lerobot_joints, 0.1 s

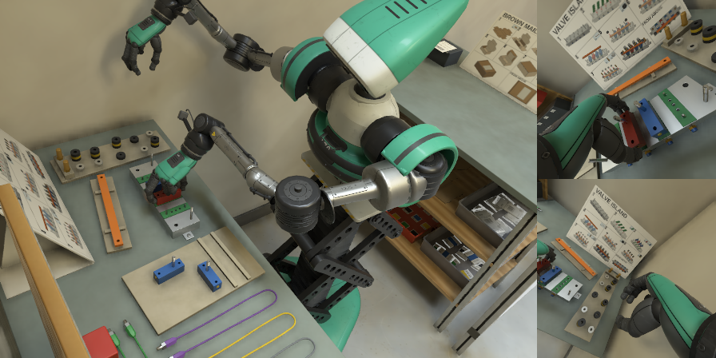R joints 29 67 18 110 73 -98 7, 447 -428 1123, 1 1 -100, 99 10 1, 30, tips 15 24 124, 24 69 125, 6 69 125, -10 40 66, -21 39 59. L joints 86 -6 -93 80 43 -90 93, 481 -160 908, 1 3 -100, -99 -11 -1, 72, tips 15 -4 124, 24 -90 125, 7 -90 125, -10 -43 56, -22 -41 51. Torso joints 259. Base. Camera 800 638 1801, -46 -57 -68, -85 50 16
{"right_j1.pos": 28.7, "right_j2.pos": 66.7, "right_j3.pos": 17.5, "right_j4.pos": 109.5, "right_j5.pos": 73.0, "right_j6.pos": -97.8, "right_j7.pos": 7.4, "right_grip.pos": 31, "right_thumb_x.pos": 14.8, "right_thumb_y.pos": 24.0, "right_thumb_z.pos": 124.0, "right_index_x.pos": 23.6, "right_index_y.pos": 68.8, "right_index_z.pos": 125.4, "right_middle_x.pos": 6.0, "right_middle_y.pos": 68.8, "right_middle_z.pos": 125.3, "right_ring_x.pos": -10.1, "right_ring_y.pos": 40.4, "right_ring_z.pos": 66.3, "right_little_x.pos": -21.1, "right_little_y.pos": 39.5, "right_little_z.pos": 59.4, "left_j1.pos": 86.1, "left_j2.pos": -5.7, "left_j3.pos": -92.5, "left_j4.pos": 80.2, "left_j5.pos": 42.8, "left_j6.pos": -90.2, "left_j7.pos": 93.1, "left_grip.pos": 75, "left_thumb_x.pos": 15.5, "left_thumb_y.pos": -3.7, "left_thumb_z.pos": 124.5, "left_index_x.pos": 24.3, "left_index_y.pos": -90.4, "left_index_z.pos": 125.1, "left_middle_x.pos": 6.6, "left_middle_y.pos": -90.4, "left_middle_z.pos": 125.5, "left_ring_x.pos": -9.7, "left_ring_y.pos": -42.9, "left_ring_z.pos": 55.7, "left_little_x.pos": -21.9, "left_little_y.pos": -41.4, "left_little_z.pos": 50.9, "t1.pos": 258.7, "forward.pos": 0.0, "left.pos": 0.0, "turn_left.pos": 0.0}

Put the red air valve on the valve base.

{"right_j1.pos": 28.8, "right_j2.pos": 66.7, "right_j3.pos": 17.5, "right_j4.pos": 109.5, "right_j5.pos": 73.0, "right_j6.pos": -97.8, "right_j7.pos": 7.4, "right_grip.pos": 31, "right_thumb_x.pos": 15.1, "right_thumb_y.pos": 23.6, "right_thumb_z.pos": 124.4, "right_index_x.pos": 23.8, "right_index_y.pos": 69.0, "right_index_z.pos": 124.6, "right_middle_x.pos": 6.0, "right_middle_y.pos": 68.9, "right_middle_z.pos": 125.4, "right_ring_x.pos": -10.2, "right_ring_y.pos": 40.8, "right_ring_z.pos": 66.4, "right_little_x.pos": -21.5, "right_little_y.pos": 39.5, "right_little_z.pos": 59.3, "left_j1.pos": 86.1, "left_j2.pos": -5.7, "left_j3.pos": -92.6, "left_j4.pos": 80.2, "left_j5.pos": 42.7, "left_j6.pos": -90.2, "left_j7.pos": 93.1, "left_grip.pos": 83, "left_thumb_x.pos": 15.5, "left_thumb_y.pos": 0.9, "left_thumb_z.pos": 124.4, "left_index_x.pos": 24.2, "left_index_y.pos": -93.2, "left_index_z.pos": 125.4, "left_middle_x.pos": 6.6, "left_middle_y.pos": -93.3, "left_middle_z.pos": 125.5, "left_ring_x.pos": -9.7, "left_ring_y.pos": -41.9, "left_ring_z.pos": 59.7, "left_little_x.pos": -21.9, "left_little_y.pos": -40.9, "left_little_z.pos": 53.4, "t1.pos": 258.7, "forward.pos": 0.1, "left.pos": 0.1, "turn_left.pos": 0.0}
